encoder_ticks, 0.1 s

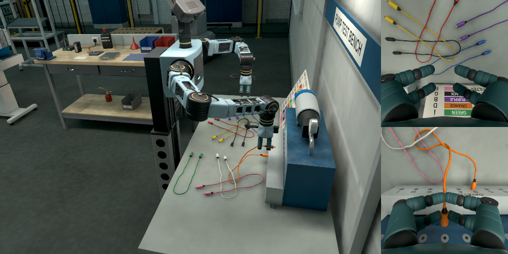R joints 80 62 -92 99 85 -81 -54, 476 -306 147, -2 1 -100, -1 100 1, 0, tips 19 -5 107, 19 6 108, -19 12 107, -19 -12 107. L joints 78 54 -85 131 82 -91 -12, 349 148 195, 0 0 -100, 0 100 0, 29, tips 19 23 109, 19 -23 110, -19 -23 110, -19 23 110. Torso joints 811. Base. Camera 482 -1443 917, -25 83 -50, 97 25 -6
2962,2755,1004,3169,3013,1128,1439,0,19,-5,107,19,6,108,-19,12,107,-19,-12,107,2935,2657,1084,3544,2977,1011,1907,29,19,23,109,19,-23,110,-19,-23,110,-19,23,110,811,0,0,2048

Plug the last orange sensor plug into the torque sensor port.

2958,2717,1008,3109,3008,1135,1412,0,19,7,96,19,-13,89,-19,-7,90,-19,8,91,2935,2658,1084,3547,2976,1010,1909,29,19,23,109,19,-23,110,-19,-23,110,-19,23,110,811,0,0,2048
